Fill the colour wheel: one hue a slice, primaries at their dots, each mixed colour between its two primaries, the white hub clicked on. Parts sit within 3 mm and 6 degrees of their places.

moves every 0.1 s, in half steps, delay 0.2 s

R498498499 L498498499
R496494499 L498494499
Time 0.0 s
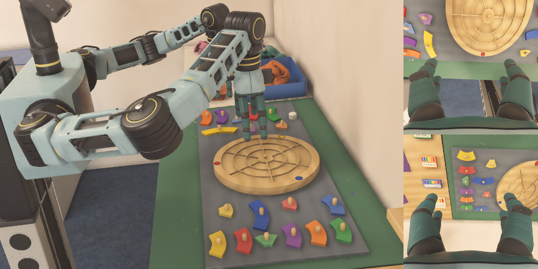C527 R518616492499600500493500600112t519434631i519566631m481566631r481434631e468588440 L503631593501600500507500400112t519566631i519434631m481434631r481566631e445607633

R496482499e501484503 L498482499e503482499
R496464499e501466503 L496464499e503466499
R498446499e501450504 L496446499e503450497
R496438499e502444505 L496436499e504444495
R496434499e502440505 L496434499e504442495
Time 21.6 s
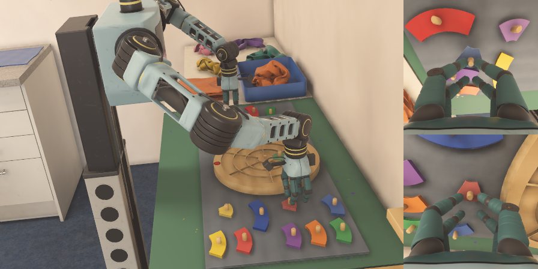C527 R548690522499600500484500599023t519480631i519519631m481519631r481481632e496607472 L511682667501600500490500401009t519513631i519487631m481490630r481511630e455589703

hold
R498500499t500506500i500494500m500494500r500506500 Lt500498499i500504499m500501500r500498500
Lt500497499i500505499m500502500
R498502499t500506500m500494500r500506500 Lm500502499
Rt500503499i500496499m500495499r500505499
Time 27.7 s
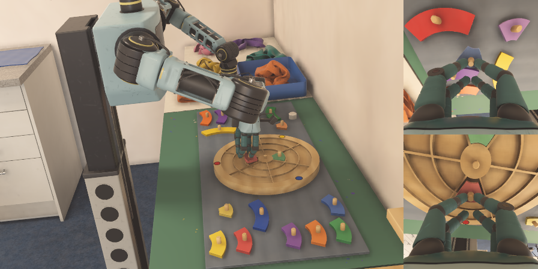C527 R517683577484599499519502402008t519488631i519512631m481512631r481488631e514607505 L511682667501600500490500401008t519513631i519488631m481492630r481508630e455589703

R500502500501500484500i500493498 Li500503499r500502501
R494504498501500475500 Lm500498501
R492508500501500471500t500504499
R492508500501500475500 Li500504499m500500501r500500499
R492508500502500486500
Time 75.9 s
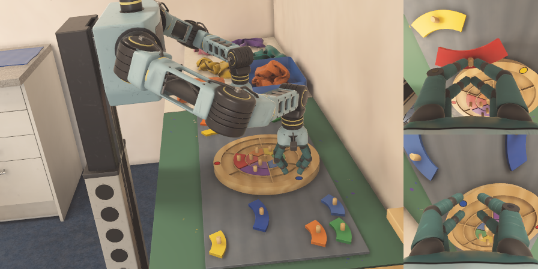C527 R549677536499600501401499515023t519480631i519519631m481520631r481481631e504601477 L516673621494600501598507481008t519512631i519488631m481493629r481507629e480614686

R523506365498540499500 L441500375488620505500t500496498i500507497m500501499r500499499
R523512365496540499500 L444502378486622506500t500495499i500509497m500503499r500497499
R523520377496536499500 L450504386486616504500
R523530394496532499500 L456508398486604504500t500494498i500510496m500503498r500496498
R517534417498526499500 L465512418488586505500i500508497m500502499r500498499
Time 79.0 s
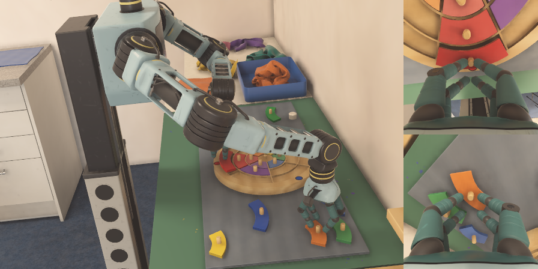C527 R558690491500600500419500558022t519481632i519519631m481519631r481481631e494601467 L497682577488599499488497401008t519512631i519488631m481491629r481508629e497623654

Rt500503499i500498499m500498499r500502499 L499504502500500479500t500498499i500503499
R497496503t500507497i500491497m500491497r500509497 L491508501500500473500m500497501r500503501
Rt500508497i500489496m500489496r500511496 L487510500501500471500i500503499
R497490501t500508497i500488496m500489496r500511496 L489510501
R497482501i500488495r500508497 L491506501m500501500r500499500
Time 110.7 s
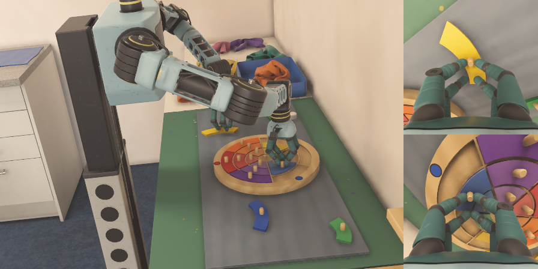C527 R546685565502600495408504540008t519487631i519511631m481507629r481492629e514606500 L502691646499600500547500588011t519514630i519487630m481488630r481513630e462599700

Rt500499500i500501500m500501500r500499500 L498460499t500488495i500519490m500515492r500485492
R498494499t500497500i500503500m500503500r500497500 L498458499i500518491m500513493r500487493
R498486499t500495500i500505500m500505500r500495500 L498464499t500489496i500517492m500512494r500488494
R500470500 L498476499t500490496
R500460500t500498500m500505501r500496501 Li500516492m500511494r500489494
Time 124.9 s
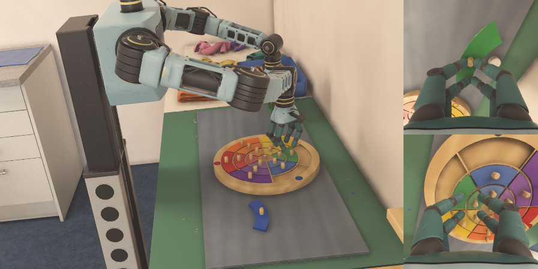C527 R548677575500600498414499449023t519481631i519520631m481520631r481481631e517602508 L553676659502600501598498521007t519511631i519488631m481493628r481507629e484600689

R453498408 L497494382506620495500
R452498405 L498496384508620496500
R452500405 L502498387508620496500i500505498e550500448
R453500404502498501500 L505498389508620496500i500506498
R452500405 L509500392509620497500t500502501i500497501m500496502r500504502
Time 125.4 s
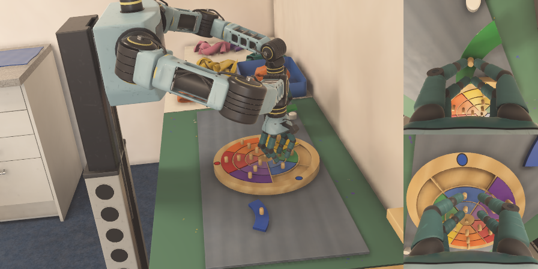C527 R540677557501600499414500448023t519481631i519520631m481520631r481481631e512600489 L553674634506600502582496442008t519512631i519488631m481492629r481508629e493602682

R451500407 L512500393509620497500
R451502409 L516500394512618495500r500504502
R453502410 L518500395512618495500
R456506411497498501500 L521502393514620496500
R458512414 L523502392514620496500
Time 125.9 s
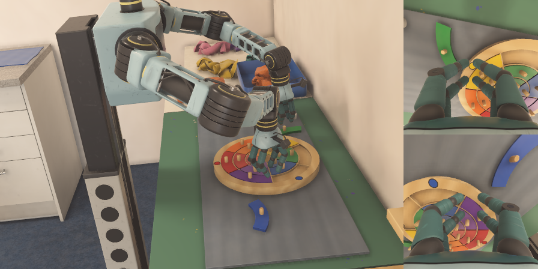C527 R530677538501600500415501448023t519481631i519520631m481520631r481481631e500597471 L555674612510599502511501401006t519511631i519489630m481489631r481511630e503602669

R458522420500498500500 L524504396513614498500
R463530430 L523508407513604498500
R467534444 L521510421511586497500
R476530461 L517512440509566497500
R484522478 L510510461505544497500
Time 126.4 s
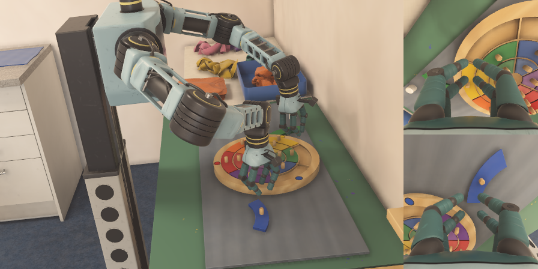C527 R522680521501600500415501447023t519481631i519520631m481520631r481481631e487594459 L560675591513599503435511425007t519511631i519488631m481488631r481512631e511601650

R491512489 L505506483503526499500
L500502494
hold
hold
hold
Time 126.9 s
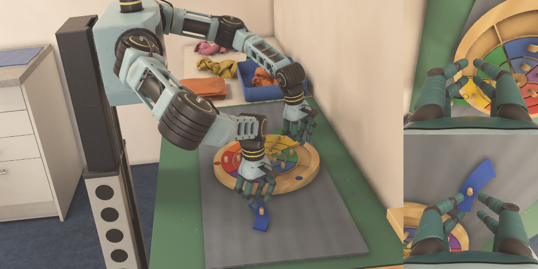C527 R519685515501600500415501447023t519481631i519520631m481520631r481481631e483594457 L563677582515599503415514450007t519511631i519488631m481488631r481512631e512601641

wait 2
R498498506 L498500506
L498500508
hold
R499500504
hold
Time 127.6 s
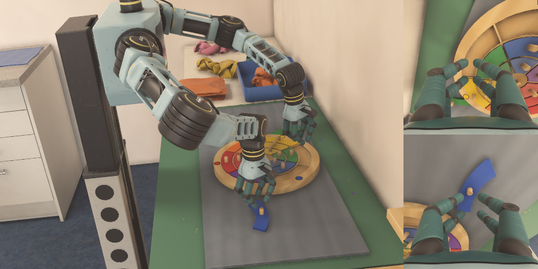C527 R519685515501600500415501447023t519481631i519520631m481520631r481481631e483594457 L563677583515599503415514450007t519511631i519488631m481488631r481512631e512601641

hold
hold
L492498519498480499500t500508500i500492500m500492500r500508500
L486500538496458499500
L480498563494432498500
L476498583492412498500
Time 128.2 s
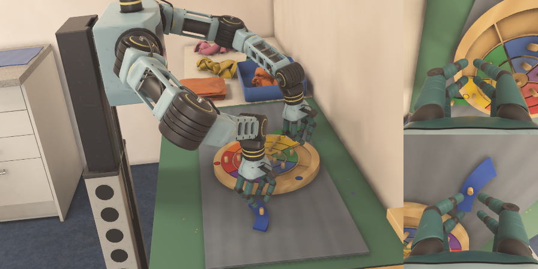C527 R519685516501600500415501447023t519481631i519520631m481520631r481481631e483595457 L562678583515599503416514448010t519513631i519487631m481487631r481513631e512601642

L473498594490396499500
L471500600489386501500
L476500606489380503500
L479500609488378505500
L483504610487376507500
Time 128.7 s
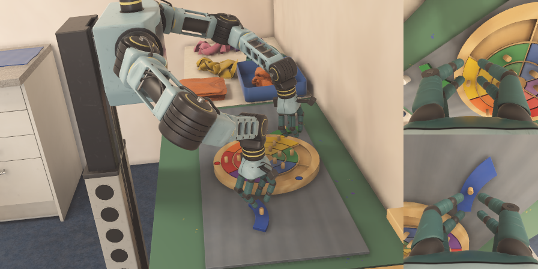C527 R519685516501600500415501447023t519481631i519520631m481520631r481481631e483595457 L558677599514599505461510409023t519519631i519481631m481480631r481520631e509602656

L487508609487378507500
L489518603487388507500
L492528592489402507500
L494536574492424506500
L496536553492446504500
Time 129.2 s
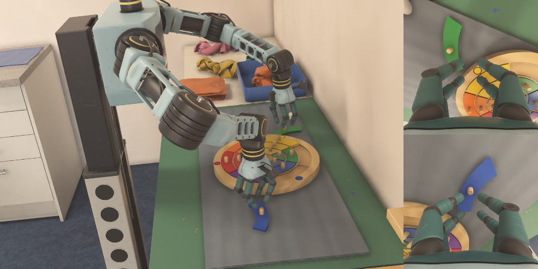C527 R519685516501600500415501447023t519481631i519520631m481520631r481481631e483595457 L555679620505600504543502410023t519519631i519480631m481480631r481520631e501604671

L498526533495470503500
L497514516497486501500
hold
hold
hold
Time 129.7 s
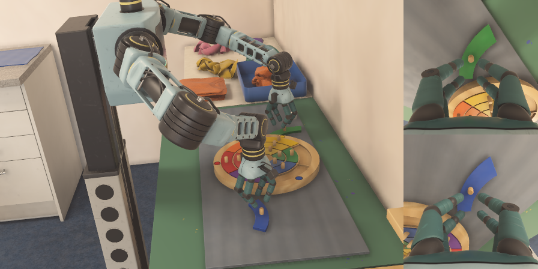C527 R519685516501600500415501447023t519481631i519520631m481520631r481481631e483595457 L554685631501600500573499432023t519519631i519480631m481480631r481520631e496606676

hold
hold
hold
L499498497
hold
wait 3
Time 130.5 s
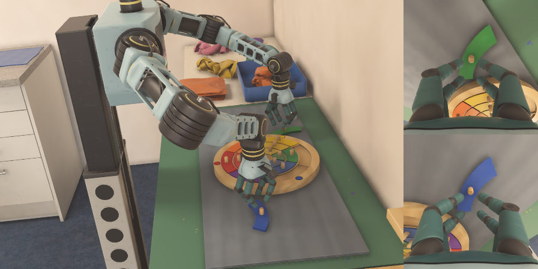C527 R519685516501600500415501447023t519481631i519520631m481520631r481481631e483595457 L554685631501600500573500432023t519519631i519480631m481480631r481520631e496606676

R499512502 L497510497
R501524503 L494520494
R500530500 L494530494
R498528499 L495532496
R498520499 L498524499
R497512501 L497514501
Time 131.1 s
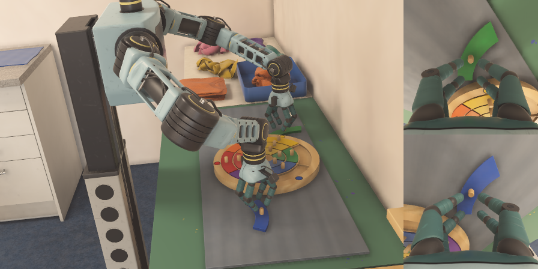C527 R520688516501600500415500447023t519481631i519520631m481520631r481481631e484596458 L554688630501600500573500432023t519519631i519480631m481480631r481520631e497607675

R498506499
Re508496502
hold
Rt500505500i500494500m500496500r500505500 L498500499t500495500i500504500m500505500r500496500
hold
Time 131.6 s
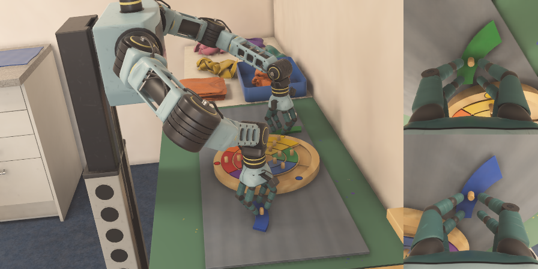C527 R520691516501600500415501447023t519481631i519520631m481520631r481481631e485597459 L554691630501600500573500432023t519519631i519480631m481480631r481520631e497609674

R497500501t500505500i500494500m500496500 Lt500495500i500504500r500496500
Rt500504500i500496500m500496500r500505500 Lt500496500i500504500m500505500r500496500
Rm500496500 Li500504500r500496500
Rt500502499i500496498m500498499r500502499 Lt500498499i500502499m500503499r500498499
Rt500506498i500489496m500492497r500508497 Lt500493497i500510496m500510496r500490496
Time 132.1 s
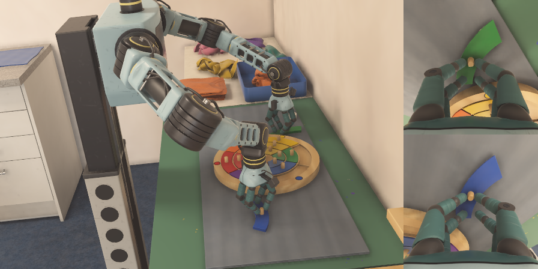C527 R520691516501600500415501447011t519487631i519514632m481515631r481486631e485596459 L554691630501600500573500432012t519513631i519485631m481486631r481515631e497609674

Rt500510496i500484493m500487495r500513494 Lt500489495i500517493m500516493r500484493
Lt500489495i500517492m500516492r500484493
Ri500486494 Li500516493m500511495r500489495
Rt500508497i500488495m500496498r500504498 Lt500490496m500509496r500491496
Rt500506498i500490496m500498499r500503499 Li500514494m500508496r500492496
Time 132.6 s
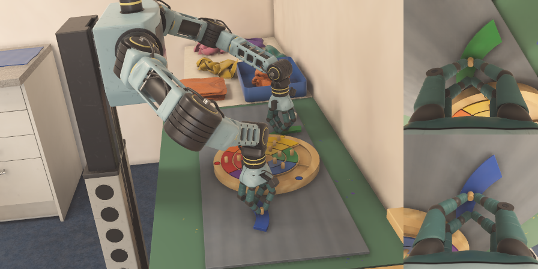C527 R520691516501600500415501447007t519488631i519511631m481507628r481494628e485596459 L554691630501600500573500432007t519511630i519488630m481495628r481506628e497609674

R498496499i500491497m500499500r500502500 L499494502t500491497r500492497
R498488499t500505498m500499500r500501500 L499488502r500493497
R498480499i500492497m500499500 L497480501t500492497i500513495m500507497
R499468502t500504498i500493497m500501500r500499500 L497468501i500512495m500506497r500494497
R499460502t500504499i500493498 L498460499t500493497i500511496m500505498r500495498
R499458502t500503499i500494498m500501500 L497458501i500510496m500504498r500496498
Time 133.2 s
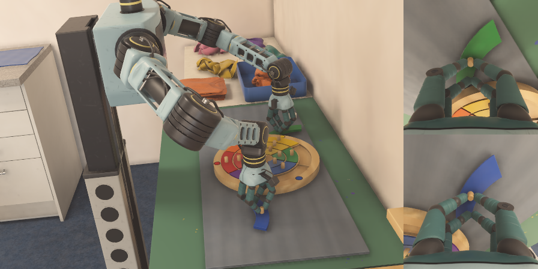C527 R520690516501600500415501447007t519488631i519512631m481508629r481494629e485596459 L554690630501600500573500432007t519511630i519488630m481495628r481507628e497608674

R497464501t500504499i500493498m500499500 L498464499t500494498m500503499r500497499
R497476501t500505498i500492497r500501500 L497476501t500495498i500509497
Ri500493497m500499500 Lm500503499r500497499
Rt500504498 Li500508497r500498499
Rt500504499m500501500r500499500 Lm500502499
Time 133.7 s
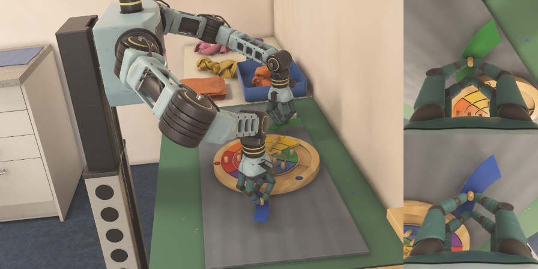C527 R520682516501600500415501447008t519488631i519512631m481508629r481493629e483593457 L554683630501600500573499432007t519511630i519488630m481494629r481507628e496606676

Ri500494498 Lt500496498
Ri500493498r500500499 Li500508497r500499499
Rr500501500
Lt500495499i500509497m500503499r500497499
Ri500494497r500499500 Lt500493498i500511496m500505498r500495498
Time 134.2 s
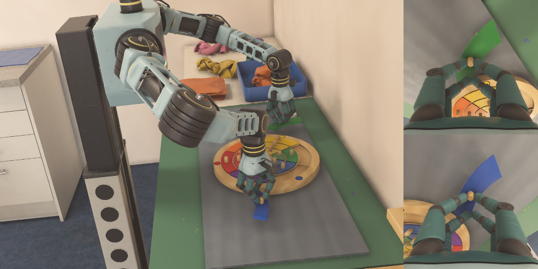C527 R520682516501600500415501447008t519488631i519512631m481509629r481493629e483593457 L554682630501600500573500432008t519511630i519487630m481494629r481507628e496605676

Rt500503499i500494498r500498501 L498498499i500512495m500506497r500494497
Ri500495498m500501501 Lt500492497r500494498
Rm500502501r500498501 Lt500494498i500510496m500503499r500496499
Li500508497m500502499r500498500
Ri500496498 Lt500495498i500507497m500501499
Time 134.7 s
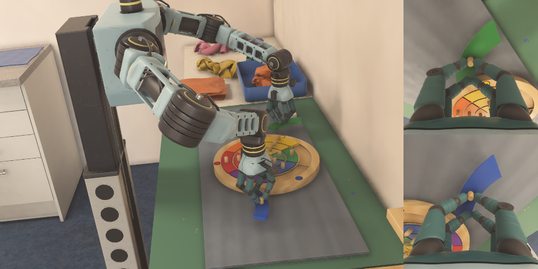C527 R520682516501600500415501447008t519488631i519512631m481509629r481492629e483593457 L554682630501600500573500432007t519511631i519488630m481495628r481507628e496605676

Rt500502499 Lt500496499i500506498m500501500r500499500
L499490491501510498500t500497499i500505498m500499500r500501500
Rt500503499i500495498 L498476474501528498500
Ri500494498m500499499r500501499 L498464453501554496500i500504498m500499500r500501500
Rt500505498i500492497m500497499r500503499 L500460433502578494500t500497499i500504499r500501501
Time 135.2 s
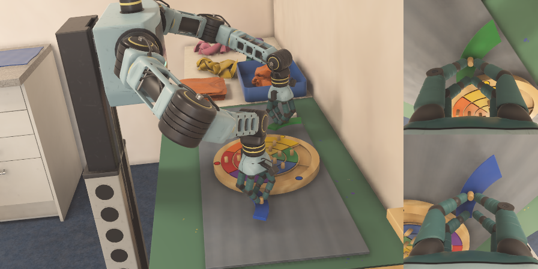C527 R520682516501600500415501447009t519487631i519512631m481511630r481491630e483593457 L554682629501600500573500431008t519512631i519487631m481493629r481508629e496605676

L503466415502598492500
Rm500497499 L508476406504610493500i500506498m500501500r500499500
L512484401505618491500i500506498r500499499
L517492398507622492500i500505498m500500501
L521498398509624490500r500501500
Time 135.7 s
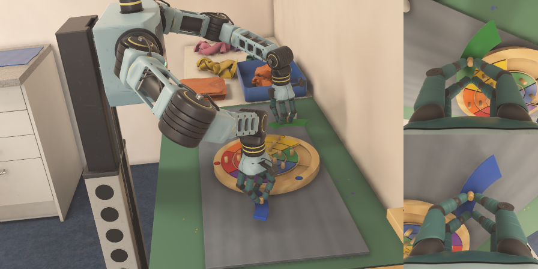C527 R520682516501600500415501447008t519488631i519512631m481508629r481493629e483593457 L555675616505600500527499404008t519511631i519487631m481492629r481509630e501603671

L522500396509624490500i500504498m500499500
L521502400511618491500t500498499i500504499m500499500
L520504408511606491500r500501501
L517506424509588492500
R497498501m500501500 L514508442506568494500t500497499i500505498m500501500r500499500
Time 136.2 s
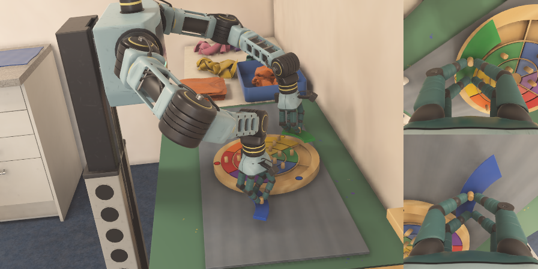C527 R520682516501600500415501447008t519488631i519512631m481508629r481493629e483593457 L559675595510599500445506417008t519512631i519487631m481492629r481509629e509602655

L509508463504544495500i500506498
L503504482503524497500t500496499
R497498501m500499500 L500502494i500505498
hold
Lt500497499i500504498m500499500r500501500
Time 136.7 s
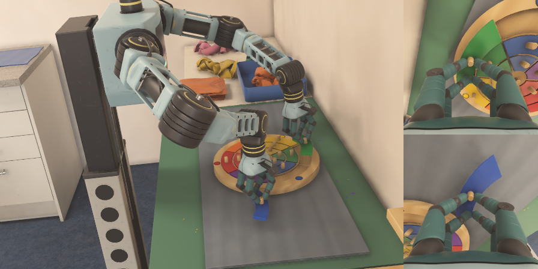C527 R520682516501600500415501447008t519488631i519512631m481509629r481493629e483593457 L562677583514599500414512450008t519512631i519487631m481493630r481509630e512602644

Lt500498500i500503499m500498501r500502501
Lt500499500m500497501
Li500502500r500502501
Lr500502500
Rt500504499i500493498 L497498503r500502500
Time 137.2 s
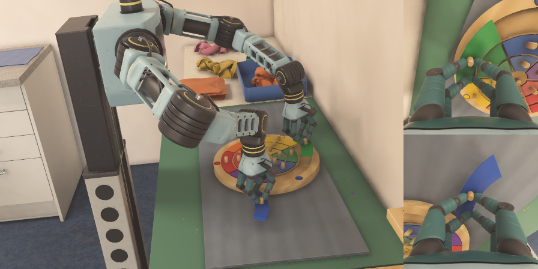C527 R520682516501600500415501447008t519488631i519512631m481508629r481493629e483593457 L563677583514599500413512451009t519512632i519487631m481491630r481510630e512602643

Li500502499m500499500
Rr500499500
Rm500501500 L499498504m500499500
Rt500503499i500495498r500498501 Li500501499
Rm500502501r500498501
